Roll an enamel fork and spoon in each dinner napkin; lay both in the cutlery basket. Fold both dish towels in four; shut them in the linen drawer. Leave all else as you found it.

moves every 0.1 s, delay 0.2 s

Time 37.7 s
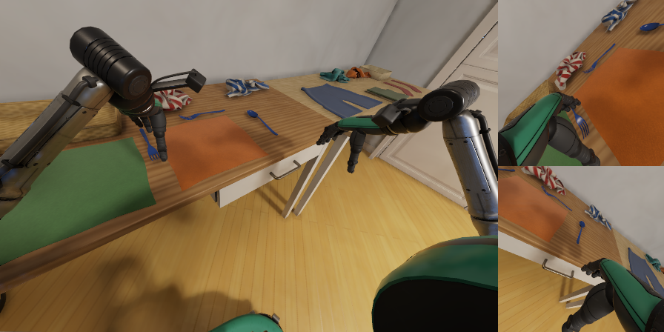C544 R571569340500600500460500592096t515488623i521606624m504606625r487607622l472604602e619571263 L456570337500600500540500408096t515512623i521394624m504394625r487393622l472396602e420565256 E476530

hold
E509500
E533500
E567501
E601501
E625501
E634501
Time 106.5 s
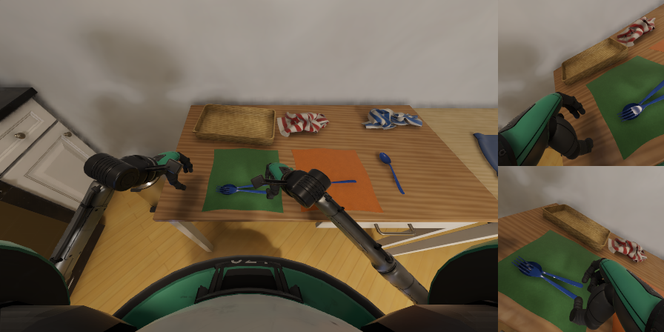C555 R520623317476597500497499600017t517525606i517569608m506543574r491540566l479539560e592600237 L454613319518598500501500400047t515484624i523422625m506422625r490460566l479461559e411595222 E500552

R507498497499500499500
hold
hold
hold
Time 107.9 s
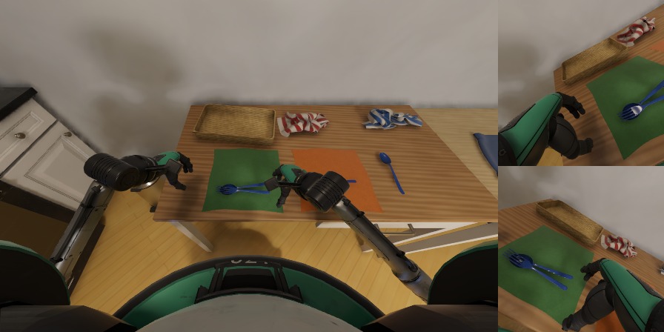C555 R527621315479598500499500600093t516491624i522601626m505596626r491540566l479539560e598596233 L454613319518598500501500400047t515484624i523422625m506422625r490460566l479461559e411595222 E500552

hold
R500503497501498497500t500511502i500494501m500494500 L508507495501502502500t500495500i500505500m500505500
R500505495502495495500t500517502i500488501m500488500 L516514490502504503500t500490500
R500506493502494494500t500516501i500488500m500488500 L520517488503506504500t500495500i500505500m500505500
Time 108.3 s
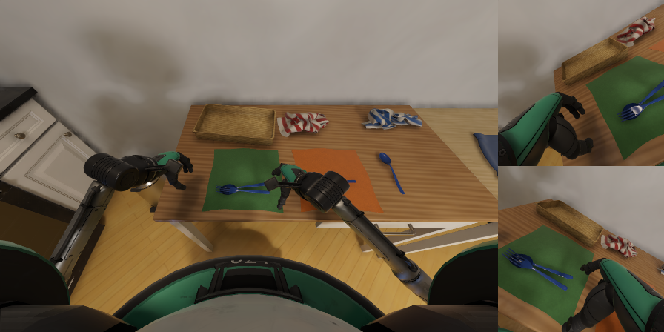C555 R527621315479598500499500600096t515488623i524606624m506606625r491540566l479539560e598596233 L454613319518598500501500400047t515484624i523422625m506422625r490460566l479461559e411595222 E500552

R499506493502494495500t500511500i500493499m500488500 L520516488503506504500t500497500i500505500m500505500
R498507493502494495500t500510500i500493499m501488500 L519517489502506505500t500497500i500505500m500505500
R498507494503494494500t500513500i500489500m501488500 L519517489502506504500
R499507494503494494500t500514500i500488500m500488500 L519518489502506504500t500499500
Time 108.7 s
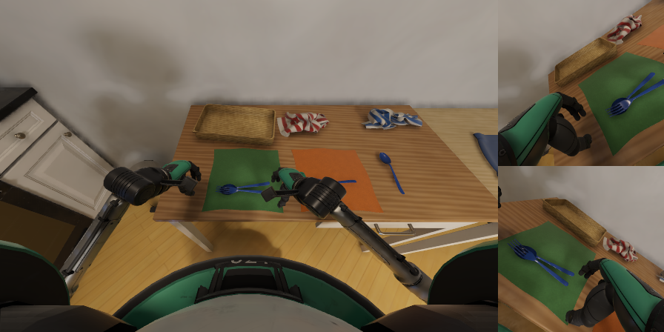C555 R527624312486599501492497600072t515506625i523592625m506592625r491540566l479539560e599595233 L461619315512599502494503400034t515477624i523428625m506428625r490460566l479461559e412595218 E500552

R499507494502495495500i500488500m500488500 L518518490502505504500t501490498i500506499m500506498r500500498l500500499
R500511496501497497500t500509500i500488500m500488500 L512518493502503503500t500499500i500501500m500501500r500500501l501500500
R500515499t500502500i500489500m500495500 L505518497i500499500m500499500r500500501
R500518500t500503500i500495500m500495500 L500518499r500500501l500500501
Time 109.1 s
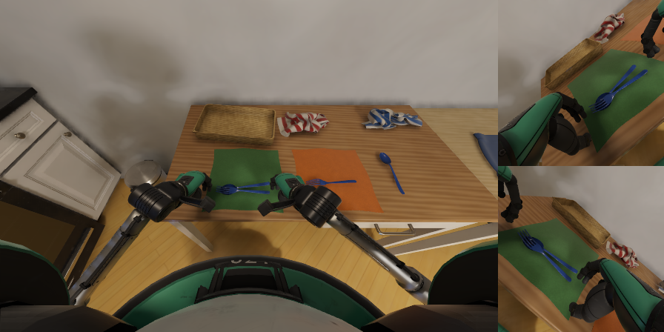C555 R527627310493600504483495598043t515520625i523579625m506577625r491540566l479539560e601594232 L468627310506600504485505401026t515474624i523433625m506433625r490460566l479461559e414596216 E500552

R499516501m500499500 L499516500
R499510500t501511498i500496499m500494499r499500499l500500498 L500510499
R500504500t500503500i500498500m500499500r499500500l501500500 L500504499
Rt501510498i500493499m500494499r500500499l500500499
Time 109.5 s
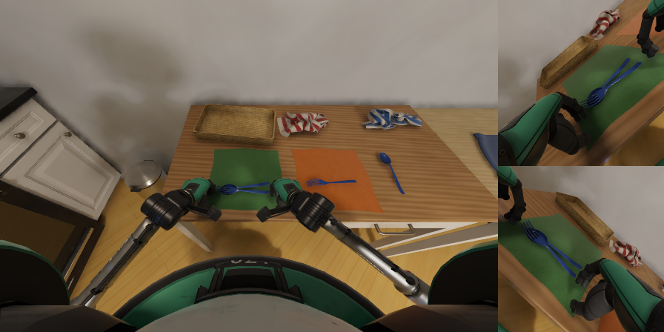C555 R527633310495600504482495598031t515524625i523570625m506569625r491540566l479539560e601594230 L469634310505600505484506401026t515474624i523432625m506432625r490460566l479461560e415595213 E500552

Rt499496501i500501501m500501501r500500501l500500501
Ri500501500
R500501500t499494501 L500502501
R501503500i500501500m500501500 L499504501
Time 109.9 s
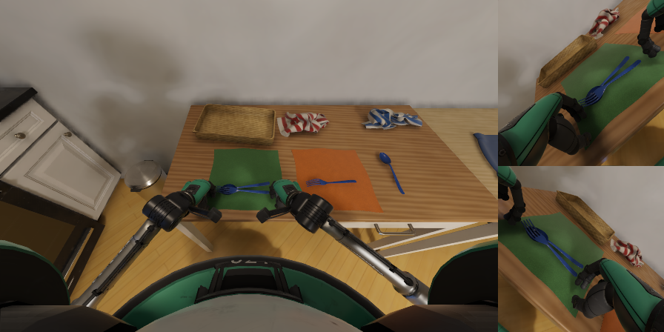C555 R527635310494600504482495598018t516532624i523565625m506565625r490540565l479539559e600594230 L469635309505600505484506401027t515474624i524432625m506432625r490460566l478461560e415595213 E500552

R501505499 L499505501
R501506499 L498505501
R501506499 L498505501
R501506500 L498504501
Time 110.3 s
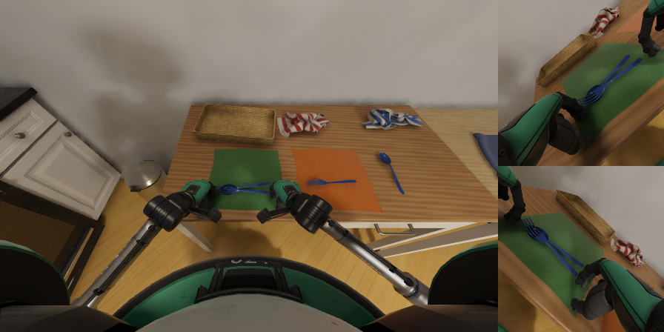C555 R527636310494600505482495598027t515526625i523568625m506568625r490540566l478539560e601594230 L469637310505600505484506401027t515474624i523432625m506432625r490460566l478461560e415595213 E500552

hold
hold
Rt500503500i500497500m500497500 Lt500498500i500502500m500502500
Rt500505500i500495500m500495500 Lt500495500i500505500m500505500
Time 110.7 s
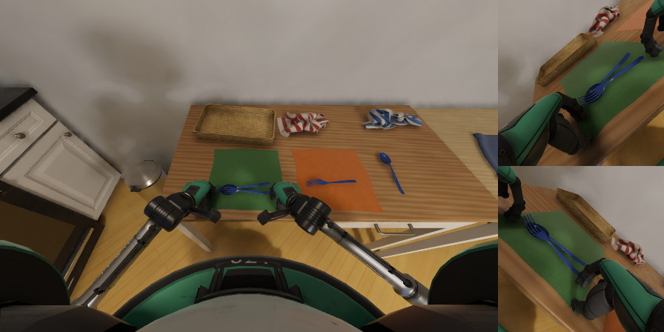C555 R527638310494600505482494598027t515526624i523568625m506568625r490540566l478539560e601594229 L468638310505600505484506401027t515474624i523432625m506432625r490460566l478461560e415595213 E500552

Rt500505500i500495500m500495500
Rt500505500i500495500m500494500 Li500505500m500505500
Rt500505500i500495500m500495500 Lt500497500i500505500m500505500
Ri500494500m500494500 Lt500497500i500505500m500505500
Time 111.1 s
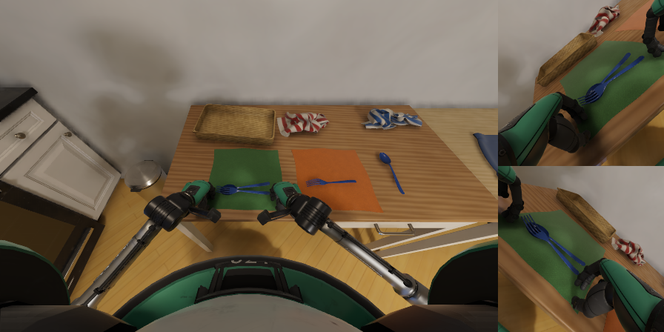C555 R527638309494600504482495598017t515530624i523563626m506563625r490540566l478539560e601594229 L468638310505600505484506401018t515470624i524437625m506437625r490460566l478461560e415595213 E500552

Rt500505500i500494500m500494500 Li500505500m500505500
Rt500505500i500494500m500494500 Lt499497500i500505500m500505500
Rt500505500i500494500m500494500 Lt499496500i500505500m500505500
Rt500505500i500494500m500494500 Li500506500m500505500
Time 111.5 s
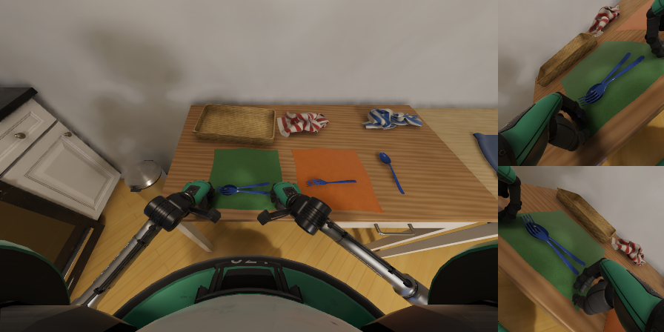C555 R527638309494600504482495598005t515536625i524556626m506556626r490540566l478539560e601594229 L468638310505600505484506401010t516467624i524442626m506443625r490460566l478461560e415595213 E500552

Rt500505500i500493499m500494500 Lt500496500i500506500m500505500
Rt500506500m500495499 Lt500496500i500506499m500505500
Rt500507499 Li500505499m500505500
R500498500t500507499 L500498500t500496500
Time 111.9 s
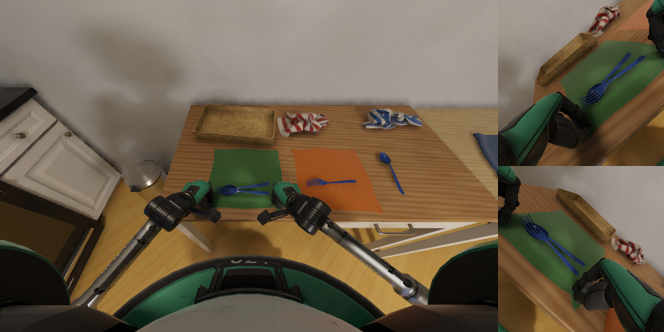C555 R527638310494600505482494598000t515540625i524549625m507549626r490540566l478539560e601594229 L468638310505600505484506401000t515463624i524449626m506449626r490460566l478461560e415595213 E500552

R500494500t500508497i498496499m499495498r500500499l500500499 L500495500t500495500i500502499
R499490500t501516494i497493497m498492496r500500497l501500497 L500491500t500495500
R499489500t502523489i496489495m498488493 L501490500t500493500
R500490500t502524489i497489495r500500497l501501497 L501490500t500492499m500502499
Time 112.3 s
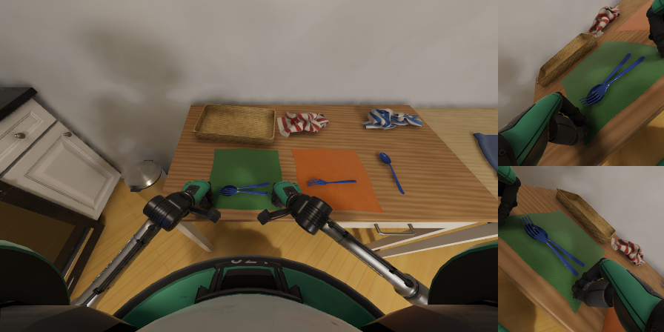C555 R527636309494600504482495598000t516541625i524549625m507548626r490540566l478539559e601594229 L468637310505600505484506401000t515461625i524453624m506452626r490460566l478461560e415595213 E500552

R500491500t500501500i500502501m501502500r500500497l501500497 L501491500t501494499i500498501m500499499
R500494500i500504501m501504500r500501498l500501498e503499505 L500494500t501496498i500496501m500498499
Rt499500500r500500501l500500501e502499504
Ri499501500r500500503l500500503 L500500500
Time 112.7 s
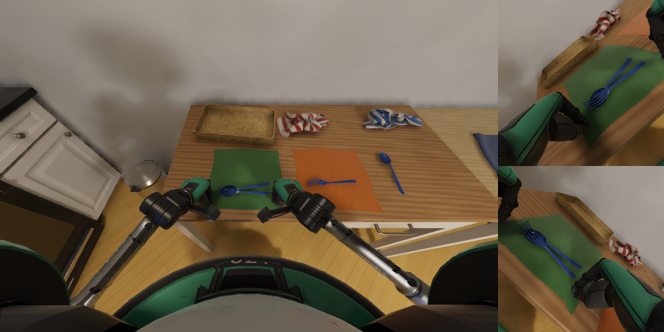C555 R527632309494600505482494598000t516542625i525549625m506548625r490540561l479540555e601594230 L469633310505600505484506401000t515460626i524452625m506450626r490460566l478461560e414595214 E500552

Rt500505498i499500499m500499499r500500503l500499503 Lt501488496i499503499m500505498r500500499l501500499
Rt501509497i499498499m499497499 Lt502485495i499504498m500506497r500500497l501500497
Rt501513496i499497499m499495498r500500499l500500499
Rt501513495i499496498r500500497l501501498 Lt501491497i499502499m499503498r500500497l500500497
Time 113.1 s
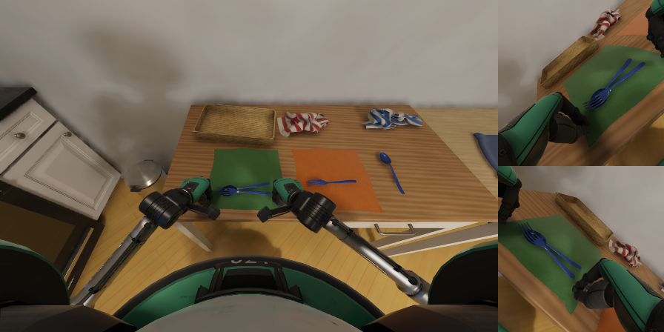C555 R527632309494600505482495598000t515541625i523549625m507550625r490540564l479539558e602594231 L469632310505600505484506401000t514458625i523452625m506450625r490460566l479461559e414595214 E500552

Rt501511496i499498499m500497498 Lt501494498i500499500m499502499r500499498l500499498
Rt501509497r500501498l500501498 Lr500499499l500499500
Rt501510497l500500499 Lt502489497i499501499m500504498
Rt502512496i499497498m500496498r500501499l500500499 Lt502489496i499502499r500500499l500500499
Rt502511496
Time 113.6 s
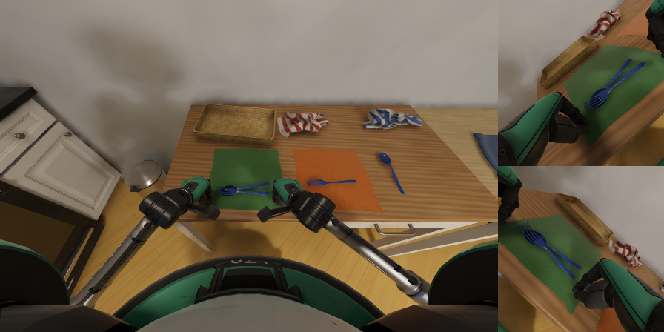C555 R527632309494600504482495598000t514542625i523548625m506549625r490541561l479540555e602594231 L469633310505600505484506401000t514458625i523452625m506450625r490459562l479460556e414595214 E500552

Ri500498499m500497499 Lt502490497r500499499
Rt501510497 Lt502488496m500505498r500499499
hold
Rt501508498i500499500m499498499 Lt502490497i500501499m500504498
Rt501505498i500501500m500499499r500499501l500500501 Lt502492497i500500499m499503498
Rr500499502l500499502 Lt502493498m499502499r500500501l500500501
Rt501507498i499498499m500498499r500499503 Lm499502499r500501502
Rt501512496i499497498m499496498r500500501 Lt502489496i500502499m500504498r500500501
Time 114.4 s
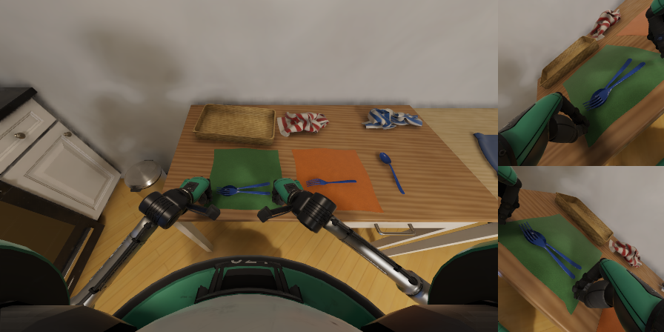C555 R527632309494600505482495598000t515542625i524549625m506550625r490541561l478540555e602594231 L469633310505600505484506401000t514459625i523452625m506450625r490459561l479460555e414595214 E500552

Rr500501499l501501499 Li500501499
Rt501509497i499499499m500497499 Lt502490497m500503498r500500499
Lt501493498i499500500m500502499
Rt502509497 Lt501492498r499500500
Lt502491497m499503498
Rt501509497i500499499 Lt502489497i500502499m499504498
hold
Lt502488496i499503499m500505498r500500499l501500499
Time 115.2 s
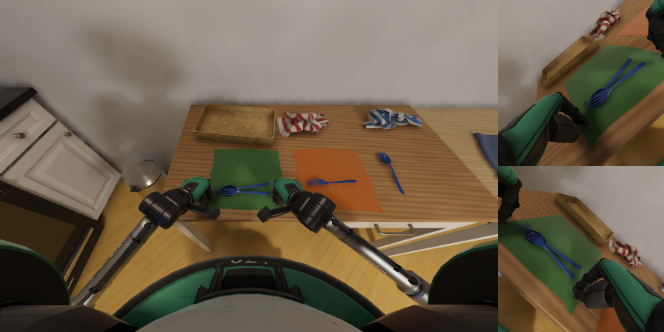C555 R527632309494600505482495598000t514542625i523548625m507550625r490541562l479540556e602594231 L469633310505600505484506401000t514458625i523452625m506450625r490459562l478460556e414595214 E500552

Lt501494498i499500500m500502499
Rt501508497 Lt501495498i500499500r500500501l501500501
Rl500500501 Lt501493497i500501499m500503498
Lt502490497i500503499m500504498
Rt501510497i499498499m499497498 Lt502487495i499503498m500505497r500500499l500500499
Rt502511497l500500499 Lt502488496m499505498r500500498
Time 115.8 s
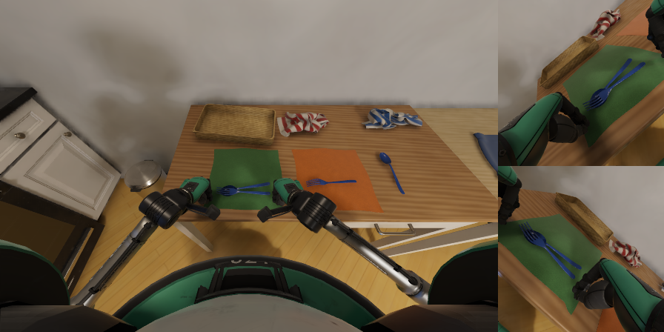C555 R527632309494600505482495598000t514542625i523548625m507549625r490541562l479540556e602594231 L469633310505600505484506401000t514458625i523452625m506450625r490459562l479460557e414595214 E500552

Rt502512496r499500499 Lt502491497i499502499m499504498
Rt502512496m500496498 Lt502490497
Rt502511496m500497498r500500499l500500499
Rr500500499 Lt502489496m500504498l500499499
Lt502490497
Rt502513495i499497498m500496498
Rm500495498 Ll501500500
Rr500501499l501500499 Lt502491497i500501499m500503498
Lt502492497r500500501l501501501
Rt502511496i500498499m499496498 Li500500499m500503499
Lr500500501
Rt502512496 Lt502490497i499501499m499504498
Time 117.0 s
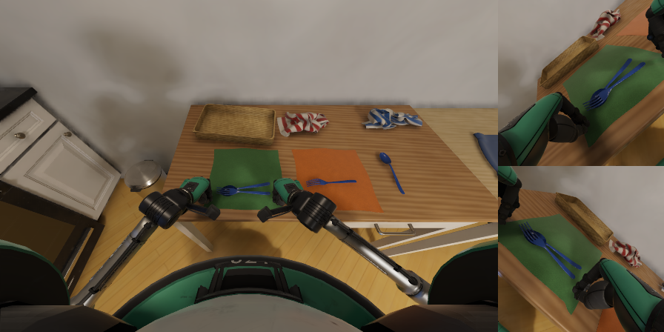C555 R527632309494600505482495598000t514542624i523548625m507549625r490542559l479540554e602594231 L469633310505600505484506401000t514458625i523453625m506450625r490459561l479460555e414595214 E500552

Rt502511496 Lt502491497
Rt502511497m500497498 Lt502490497
Rt502510497r500500501l500500501 Lt502487496i499503499m500505498r500500499
Lt502486495i499503498m500505497l500499499
Rt501509497i499499499m500497499r500499501 Lt502488496i500502499m500504498r500499498
Lt502491497i500501499m500504498r500499499
hold
Rt502510496 Lt502494498i499500500m500503499r500500501l501501501
Rt502510497 Lr500501502l501501502
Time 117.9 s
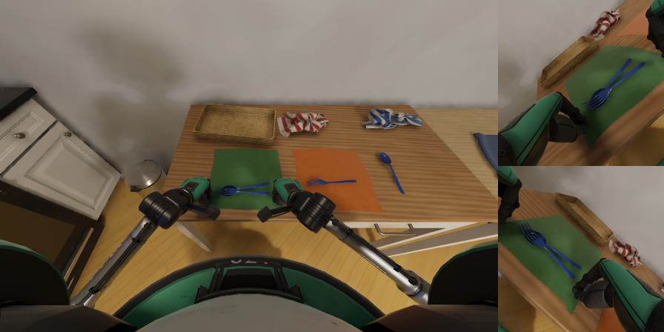C555 R527632309494600505482495598000t514542625i523548625m506550625r490541561l479540555e602594231 L469633310505600505484506401000t514458625i523452625m507450625r490458560l478459555e414595214 E500552

Ri500498499 Lt502492497r500501502
Rt502512496m500496498 Lt502493498m499501499l500500501
Rt502510497m500497498 Lt502504499i500496501m499495500
Rt501506498i500501500m500499499r500500501l500500501 Lt501511501
Rt501505498r500500502l500499502 Lt498520503i499496501m499495500
Rt501507498i499500500m500498499r500500502 Lt498521503m499495500
Rt502511496i499498499m499496498 Lt496521501i499496501m498496500
